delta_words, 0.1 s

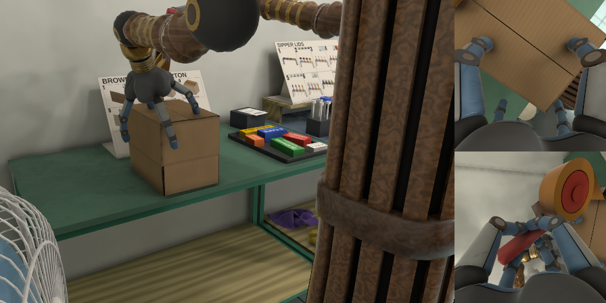R -176 65 1206, -91 32 -28, 42 70 -57, 17, tips 0 -18 175, 15 -13 173, -1 18 175, -16 13 174. L -182 298 1082, 15 91 38, 89 -29 35, 190, tips 0 105 179, 105 0 179, 0 -104 179, -105 0 179. Base. Camera 1296, 0 33 94, 100 -1 0

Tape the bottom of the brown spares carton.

R right 2 down 1 near 4 tipnear 1 close 15t501520487i481529487m497470477r520471487 L left 1 up 1 near 2 tipnear 2 cw 1 tipright 2 close 1t500499501i499500500m500500500r500500500 B500500500
